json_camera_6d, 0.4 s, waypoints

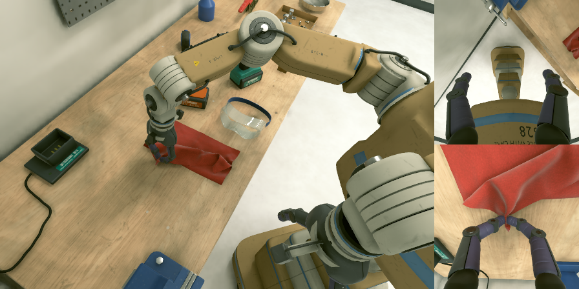R -166 38 777, -19 62 76, 82 53 -23, 0, tips 0 -9 144, 0 6 144. L 135 182 415, -8 56 82, -27 -81 53, 126, tips 0 75 146, 0 -74 147. Camera 709, 9 -56 -82
{"right": {"position": [-0.166, 0.038, 0.777], "rotation": [0.546, -0.579, 0.606, 0.817, 0.529, -0.230], "gripper": 0.000, "thumb": [0.000, -0.009, 0.144], "index": [0.000, 0.006, 0.144]}, "left": {"position": [0.135, 0.182, 0.415], "rotation": [-0.959, 0.179, -0.221, -0.272, -0.807, 0.525], "gripper": 0.126, "thumb": [0.000, 0.075, 0.146], "index": [0.000, -0.074, 0.147]}}

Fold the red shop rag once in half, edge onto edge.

{"right": {"position": [-0.163, -0.003, 0.776], "rotation": [0.547, -0.588, 0.596, 0.816, 0.532, -0.225], "gripper": 0.000, "thumb": [0.000, -0.007, 0.143], "index": [0.000, 0.001, 0.143]}, "left": {"position": [0.135, 0.182, 0.415], "rotation": [-0.959, 0.179, -0.222, -0.272, -0.807, 0.524], "gripper": 0.126, "thumb": [0.000, 0.075, 0.146], "index": [0.000, -0.074, 0.147]}}
